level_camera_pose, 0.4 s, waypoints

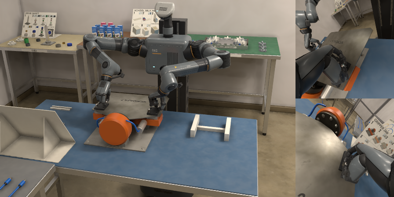R -271 871 1845, -1 100 2, -37 2 -93, 1, tips 16 32 108, 25 55 109, 6 45 64, -14 42 57. L 31 872 1764, -1 100 -1, 69 0 -72, 1, tips 16 -33 107, 25 -55 109, 6 -45 63, -14 -43 56. Base. Camera 990, -1 41 91, 100 3 0
R432718711499600502463502407001t500500500i500500500m500500500r500500500 L508718691499600499569500428001t500500500i500500500m500500500r500500500 B500500500

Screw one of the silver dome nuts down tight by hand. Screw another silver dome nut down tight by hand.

R432718712499600501417500445000t503510496i499491495r500499501 L508718691500600500566500425000t503491496i499509495m500500501
